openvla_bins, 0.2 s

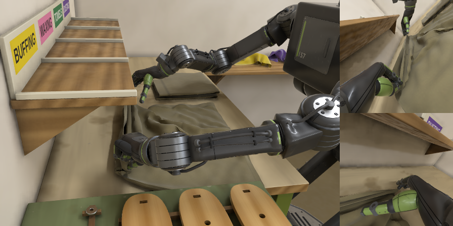R -123 -57 1037, -36 91 21, -83 -42 38, 94, tips 74 -11 109, 22 103 125, 9 92 127, -12 106 122, -28 104 102. L -102 133 727, -37 70 61, 48 71 -52, 0, tips 15 -46 123, 26 -50 126, 6 -51 126, -10 -43 56, -22 -42 51. Base. Camera 477, 5 -90 -44

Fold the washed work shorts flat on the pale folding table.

127 127 131 128 128 128 253 128 128 128 128 128 128 128 128 128 128 128 128 128 128 128 128 128 128 128 128 128 0 128 128 128 128 128 128 128 128 128 128 128 128 128 128 128 128 128 128
